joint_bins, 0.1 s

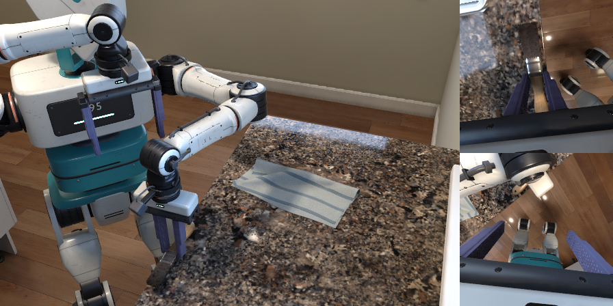R joints 143 0 -105 68 -36 99 -114, 371 43 1182, 0 0 -100, 0 -100 0, 128. L joints 99 22 -89 85 97 -94 -161, 494 77 948, 1 0 -100, -71 -71 0, 28. Torso joints 310. Camera 1274 -86 1803, -74 29 -60, 39 92 -4

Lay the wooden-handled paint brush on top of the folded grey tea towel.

128 128 128 128 128 128 128 255 130 136 130 134 130 125 137 0 128
